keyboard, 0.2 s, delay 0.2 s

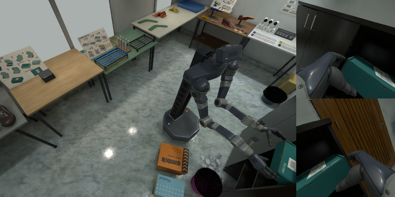R 846 933 169, 92 31 -25, -17 -28 -95, 96, tips 14 -6 125, 18 112 121, 3 108 125, -13 106 122, -28 103 103. L 993 934 334, 34 31 -89, -92 27 -26, 96, tips 15 12 123, 22 -106 124, 4 -106 125, -13 -107 121, -28 -104 103. Base. Camera 1976, 4 80 59, 100 -5 0

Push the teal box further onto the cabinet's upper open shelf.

R> a1 w1 index 1 -1 1 L> w1
